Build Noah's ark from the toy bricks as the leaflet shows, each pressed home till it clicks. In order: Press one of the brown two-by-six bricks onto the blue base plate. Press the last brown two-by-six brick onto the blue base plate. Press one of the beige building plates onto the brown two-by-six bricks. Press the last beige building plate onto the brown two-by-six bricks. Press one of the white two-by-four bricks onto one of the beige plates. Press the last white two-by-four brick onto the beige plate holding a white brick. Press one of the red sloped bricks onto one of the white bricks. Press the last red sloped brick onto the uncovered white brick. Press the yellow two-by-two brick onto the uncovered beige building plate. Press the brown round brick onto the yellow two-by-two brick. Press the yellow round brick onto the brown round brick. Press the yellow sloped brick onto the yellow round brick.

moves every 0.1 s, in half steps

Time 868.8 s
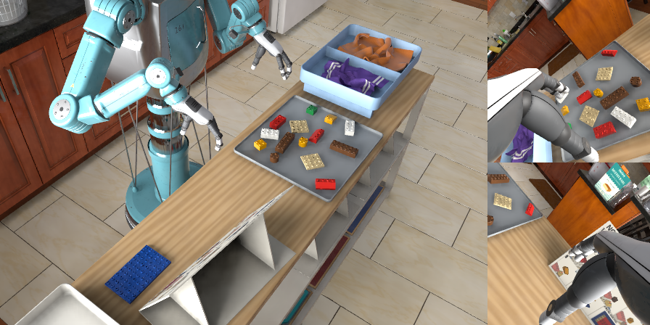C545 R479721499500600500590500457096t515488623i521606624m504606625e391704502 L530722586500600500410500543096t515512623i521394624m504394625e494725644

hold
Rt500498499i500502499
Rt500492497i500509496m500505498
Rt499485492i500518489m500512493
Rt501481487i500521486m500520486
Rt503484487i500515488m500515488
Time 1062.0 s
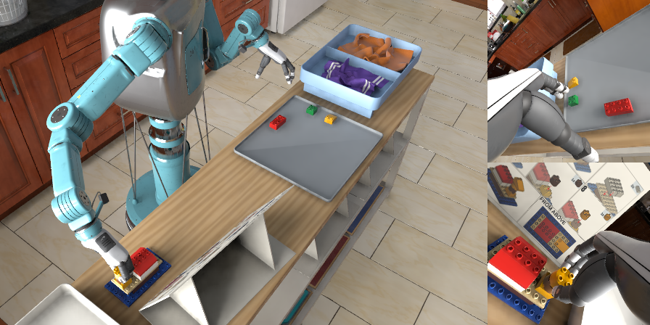C545 R431760414501600498579498439024t515524624i522565625m504562625e391708495 L536741603500600500402500520096t515512623i521394624m504394625e484746646

hold
R500508500t502514497i499492498m500496498
R500512500t503523493i499486495m500493496
R500514500t504530490i499482494m501491496
R498518502
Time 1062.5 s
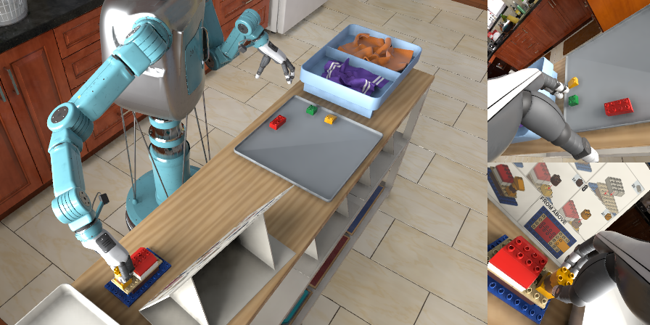C545 R431761414500600498579498439023t515525624i522564625m504561624e391708495 L536741603500600500402500520096t515512623i521394624m504394625e484746646

R498520502t504531489i498481493m501491496
R500522502m500490496
R500526502t504530490
R498528502t503530490m501491497
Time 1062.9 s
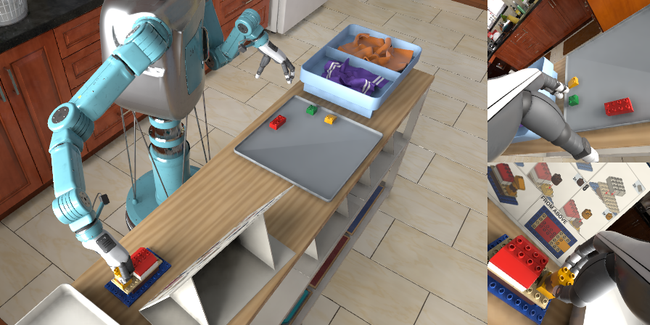C545 R432761414501600497579498439023t514525624i520564625m504561624e391709495 L536740604500600500402500520096t515512623i521394624m504394625e484746647

hold
hold
R498518500t502516496i500490497m500495498 Lt500495501i500505501m500506500
R498510500t500501500i500500501m499500500 Lt500489501i500511501m500511500
R500508498t500499500i500501500m499501500 Lt500489501i500512501m500512500
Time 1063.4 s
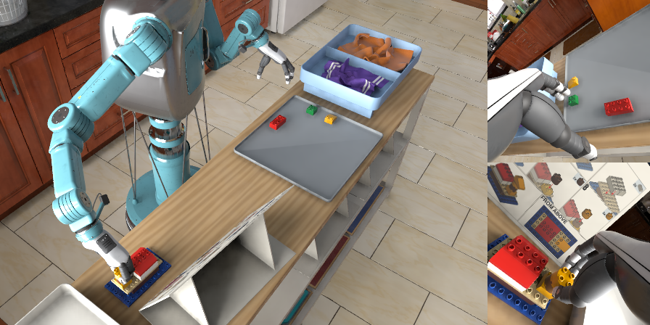C545 R432761414500600498579499439025t514523624i521565626m503562624e391708495 L536741603500600500402500520087t515504624i521403626m504402625e484746647

R500506498t500499500i500502500m500502500 Lt500488500i500512500m500512500
Rt500499500i500502499m500502500 Lt500488500i500511500m500512500
Rt500498500i500502500m500503500 Lt500488500i500511500m500512500
R500498500t501493499i500508500m500511500 Lt500487500i500511500m500512500
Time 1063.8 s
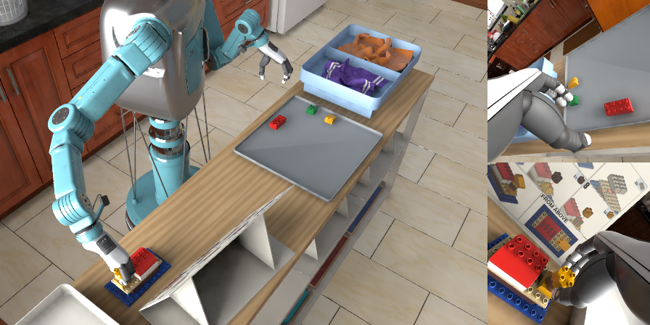C545 R432762414500600498579499439030t514521624i521568625m503565624e391709495 L536740603500600500402500520058t515490624i521417626m504417625e484746646

R500496502t501493500i500509501m501512501 Lt500496500i500502500m500501500
R500484502t501496500i500507500m501510501 Lt500487499i500508499m500503499
R502468502t500500501 Lt500499500i500503500m500503500
R513456517500494500500t500501500e482480505 Lt500496500i500505500m500504500
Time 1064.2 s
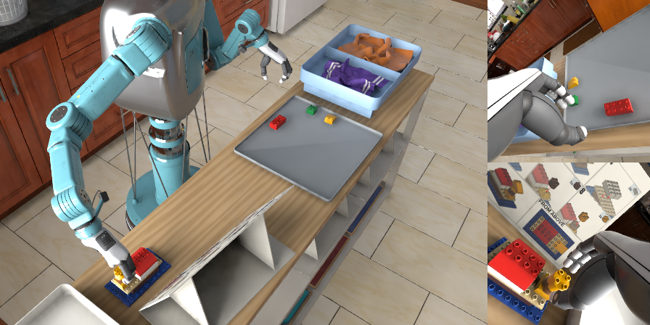C545 R432757414500600498579499439045t515516625i521576625m504576625e390707495 L536740603500600500402500520044t515482624i521424625m504421625e484746646

R530452541500488500500e477484513 L502502500t501486497i500511498m500508499
R554464571502478500500t500501500e481512527 L514508499500502500500t500501500i500499500m500501500e515498513
R575480596502470500500e486526533 L530514497500504500500e529496527
R585492608502464500500e487520529 L550524492500508500500e546492538
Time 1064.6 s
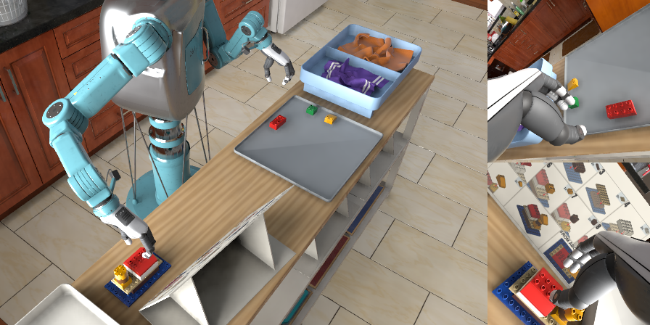C545 R444751430500600498589499454044t515517624i521576625m504576625e386708500 L540742602500600500402500522041t515481624i521424625m504424625e487746649

R588492612502460500500 L566532489500512500500i500498500e554484549
R588494612502456500500 L583544486500516500500e571474565
R590496612502456500500 L599550485498520500500e584460572
R590500612502456500500 L607556485498524500500e579452564
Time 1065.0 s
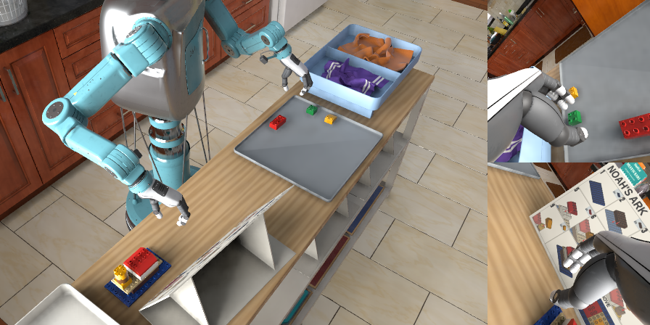C545 R462750453500600499598500482044t515517625i521576625m504576625e385709503 L558752600500600501406500534044t515483624i521424625m504423625e502740661

R588502612502454500500 L607556485498524500500e560458533
R585504610502454500500 L607558483498524500500e548460508
R585504610502458500500 L605558483498524498500e550456498
R586504614502460500500 L597550485498520498500e543458486
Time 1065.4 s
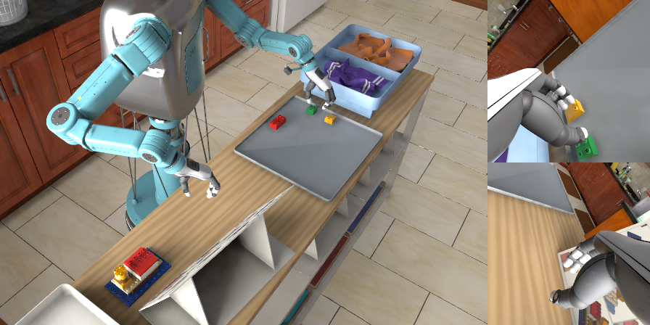C545 R478750474500600499600501510044t515517625i521576625m504576625e389709497 L578762596499600501412499547044t515483624i521424625m504423625e514730664

R586504616502462498500 L582540490498514498500e533466474
R586506612502468498500 L558528489498510498500
R583506608502476500500 L540518490498506498500
R573506595502486500500 L522508493
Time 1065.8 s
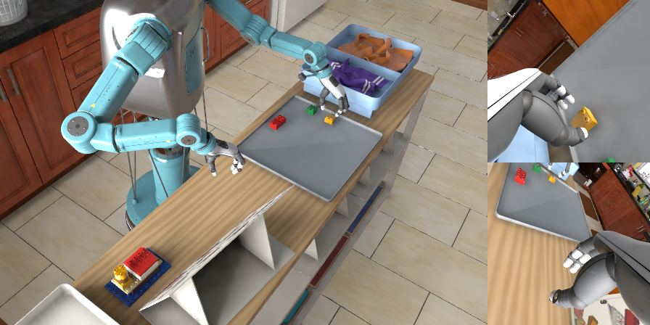C545 R497751500499600499594501533044t515517625i521576625m504576625e402707486 L592769595500600500416499554044t515483624i521424625m504423625e520724658

R560504577
R545504556 L500500500
R532502538
R517502519
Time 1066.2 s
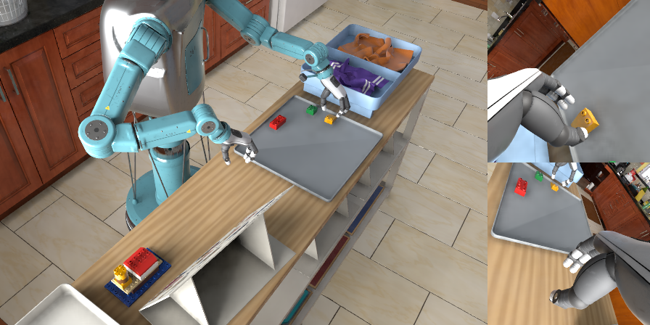C545 R505752510499600500594501534044t515517625i521576625m504576625e415704479 L592769594500600500416500554044t515483624i521424625m504423625e520724658

R506500506
hold
R502500500
hold
hold
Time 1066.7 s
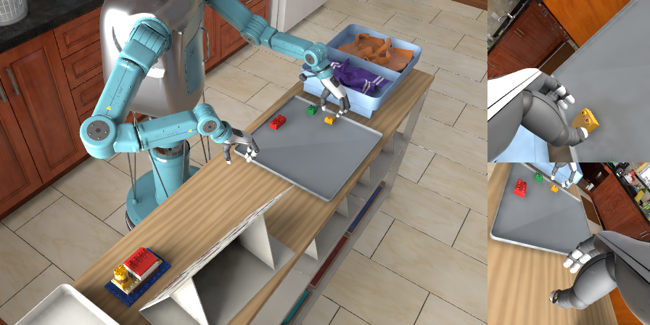C545 R506752511500600500594500534044t515517625i521576625m504576625e416704478 L592769594500600500416500554044t515483624i521424625m504423625e520724658

L500512498500502500500
L500524498
L502532498
L502532500
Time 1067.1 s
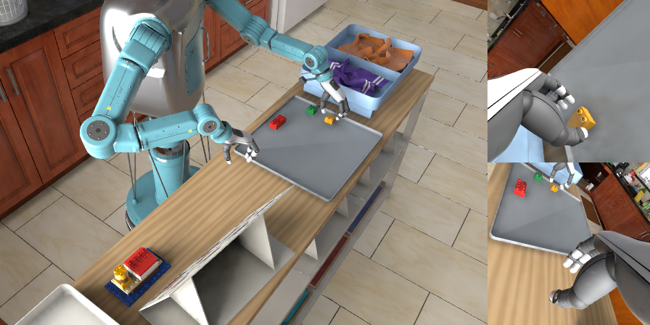C545 R506752511500600500594500534044t515517625i521576625m504576625e416704478 L592773594500600500416500555044t515483624i521424625m504423625e519724657

L500528500
L500520498
hold
hold
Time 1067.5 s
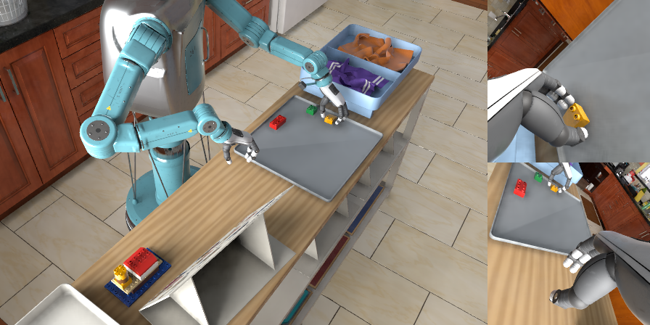C545 R506752511500600500594500534044t515517625i521576625m504576625e416704478 L592777594500600500416500555044t515483624i521424625m504423625e519725656

hold
L500500502t500495500i500505500m500505500
hold
Lt500495500m500505500
Lt500496500i500504500m500505500
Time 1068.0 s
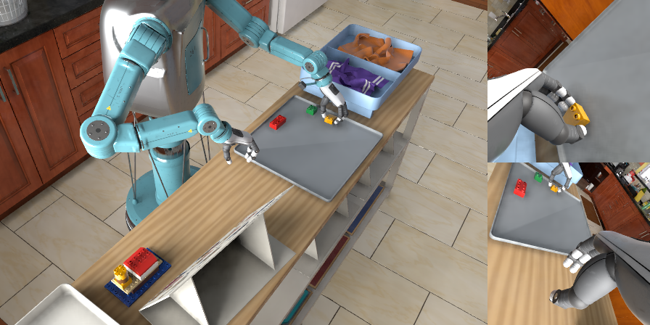C545 R506752511500600500594500534044t515517625i521576625m504576625e416704478 L592777594500600500416500555035t515479624i521428625m504428625e519725656

Lt500496500i500504500m500505500
Lt500496500i500504500m500505500
Lt500496500i500504500m500505500
Lt500499500i500501500m500501500
Lt500495498i500502499m500501499
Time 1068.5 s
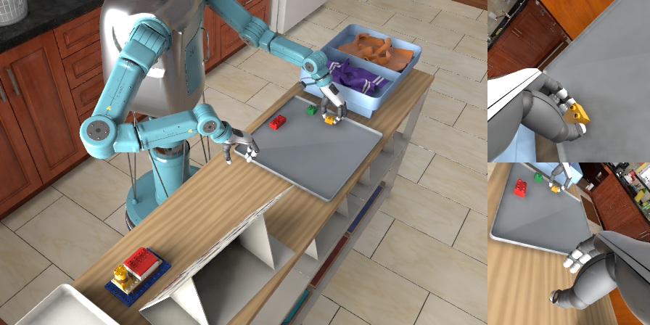C545 R506752511500600500594500534044t515517625i521576625m504576625e416704478 L592777594500600500416500555029t515476625i521432625m504433626e519725656

Lt500490498i500504499m500502499
Lt501489498i500506499m500503499
Li500506499
Lt501490498i500507499m500505499
hold
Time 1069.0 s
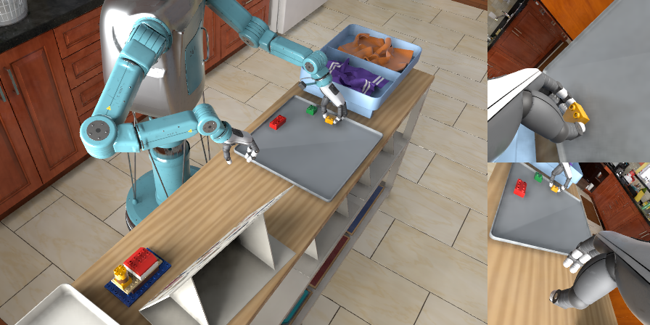C545 R506752511500600500594500534044t515517625i521576625m504576625e416704478 L592777594500600500416500555027t515474624i521432625m504432625e519725656

hold
L500490500
L498476498
L490458490500508500500
L477448483500520500500
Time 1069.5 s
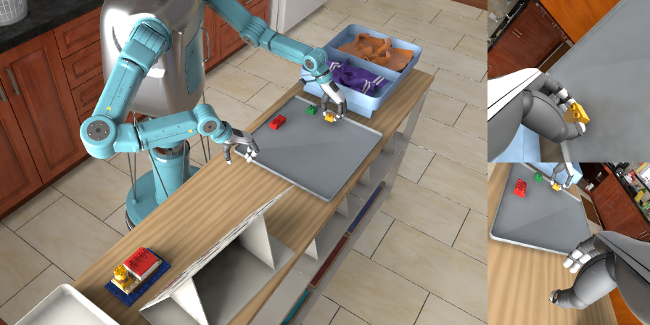C545 R506752511500600500594500534044t515517625i521576625m504576625e416704478 L591773593500600500417500556027t516475624i521432626m504433626e519725657

L455458470500540500500
L434476459500556500500
L422492452500566502500
L422498452500572502500
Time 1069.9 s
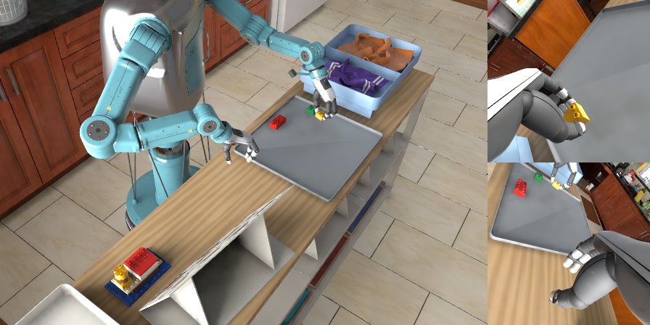C545 R506752511500600500594500534044t515517625i521576625m504576625e416704478 L579767586501600500443500582027t516475624i521432626m504433626e519725659

L424500454500572502500
L424500456500572500500
L424502454500572500500
L426504452500572502500
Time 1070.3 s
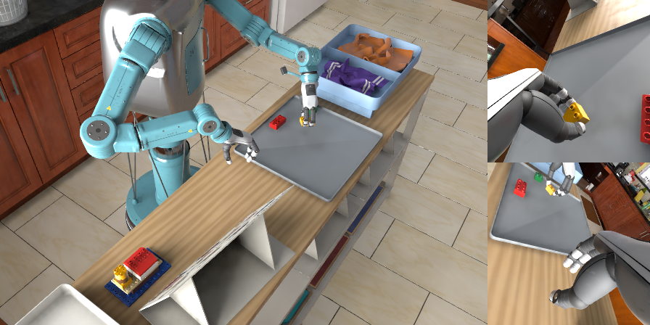C545 R506752511500600500594500534044t515517625i521576625m504576625e416704478 L563767576501600500491500600027t516475624i521432626m504433626e520724656

L423506450500572502500
L426508452500570502500
L430508455500562502500e501478448
L436506461500552502500e504474456
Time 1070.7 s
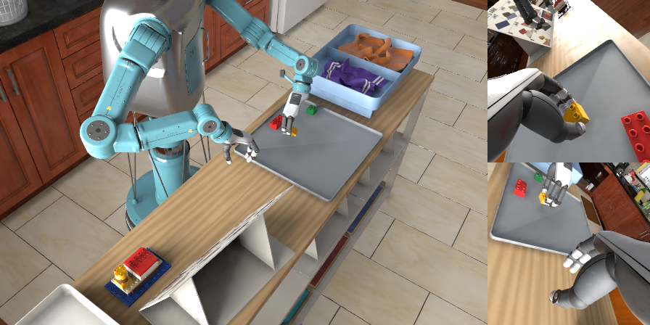C545 R506752511500600500594500534044t515517625i521576625m504576625e416704478 L548768566500600500540500592027t516475624i521432626m504433626e520720645

L451506470500538500500e506476468
L465508478500526500500e505480476
L481516487e501490486
L492524494e498496492
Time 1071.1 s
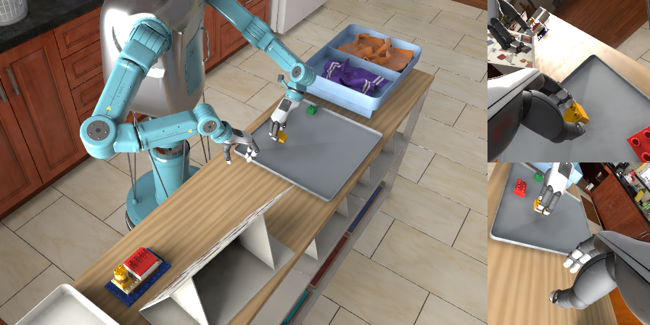C545 R506752511500600500594500534044t515517625i521576625m504576625e416704478 L540770561500600500558500582027t516475624i521432626m504433626e521716639

L498528500e498500496
L500528502e498502496
L500524500498500500500e500502496
L500518500e502500496
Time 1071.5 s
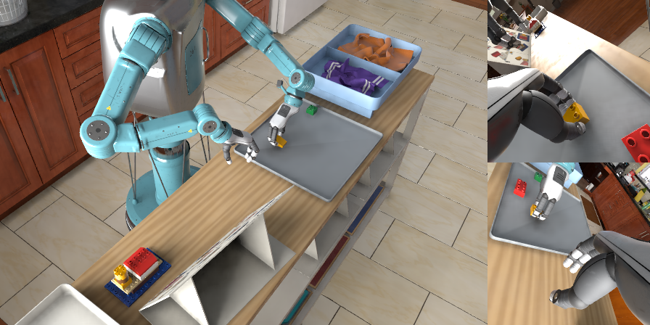C545 R506752511500600500594500534044t515517625i521576625m504576625e416704478 L540776561500600500558500582027t516475624i521432626m504433626e521716638

L500512500e502496496
L500508500e504496496
hold
hold
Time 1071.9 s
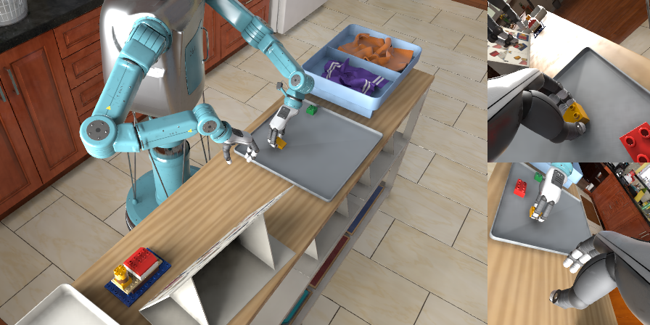C545 R506752511500600500594500534044t515517625i521576625m504576625e416704478 L540777561500600499558500582027t516475624i521433626m504433626e521715638

hold
Lt500495499i500503499m500502499
Lt499500500i500501500m500501500
Lt500501500i500499500m500499500
Lt500501500i500498500m500498500
Lt500502500i500497500m500497500
Lt500503500i500497500m500497500
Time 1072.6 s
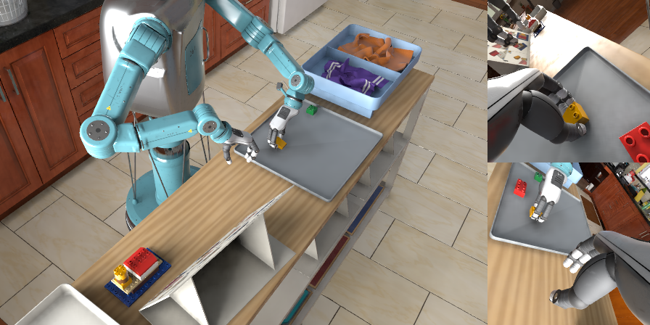C545 R506752511500600500594500534044t515517625i521576625m504576625e416704478 L540778561500600499558500582031t516477625i522430626m504431626e521716638

Lt500507500i500492500m500492500
Lt500505500i500494500
hold
hold
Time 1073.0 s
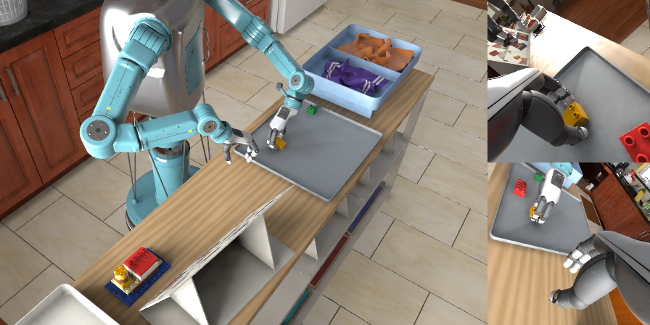C545 R506752511500600500594500534044t515517625i521576625m504576625e416704478 L540778561500600499557500582043t515482625i522424626m504424626e521716638

hold
hold
Le506492502
L500498500
L500498502
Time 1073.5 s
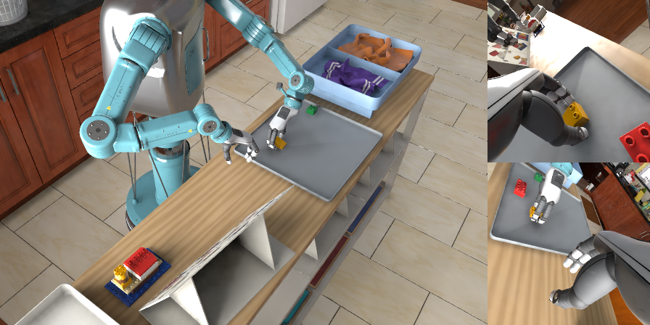C545 R506752511500600500594500534044t515517625i521576625m504576625e416704478 L540778561500600499557500582044t515483625i522423626m504423626e522715638

Le508494502
L500492502
L502476500
R502504506500498500500 L500458506500494500500
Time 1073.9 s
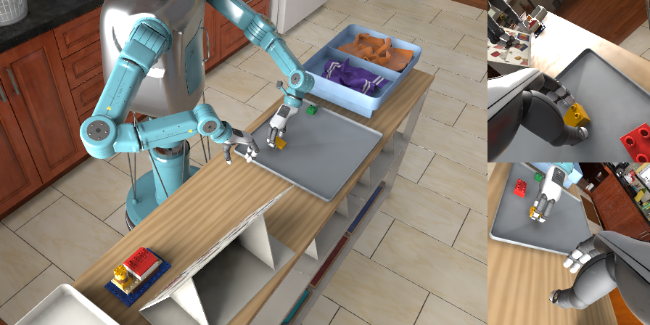C545 R506752511500600500594500534044t515517625i521576625m504576625e416704478 L540775561500600499557500582044t515483625i522423626m504423626e523713640

R511510515500496500500 L503440516500482500500
R524516533500490500500 L510428532500464500500
R534524548500484500500 L515426551500446502500e529478605
R543534564500476500500e567560515 L517430567500434502500e524476617
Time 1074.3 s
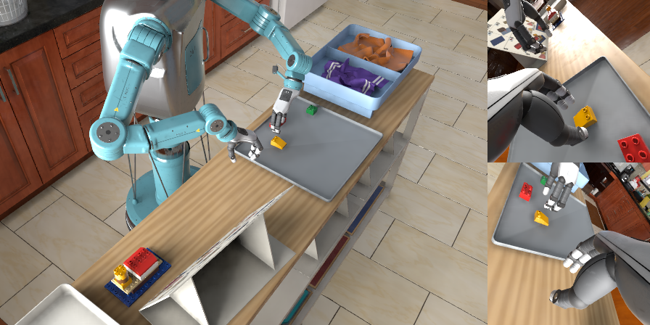C545 R510755517500600500591500541044t515517625i521576625m504576625e423704477 L542761567501600500536500593044t515483625i522423626m504423626e529710656

R552542584500468500500 L518440573500430502500
R559546599500462500500 L520450575500428502500
R563542603500460498500 L522460579500428502500
R565534603502458498500 L522474581500434502500
